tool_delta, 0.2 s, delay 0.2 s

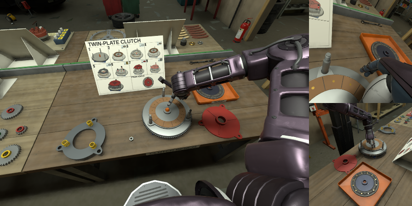R 100 477 398, -24 97 2, 63 14 77, 81, tips 13 -11 103, 20 89 104, 5 90 105, -8 33 56, -18 33 50. Base. Head -13 52. Camera 1436, 0 79 62, 100 0 0

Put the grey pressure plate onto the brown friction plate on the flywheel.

R513484470504495479500t500500500i500501500m500501500r500500500l499501500 B500500500
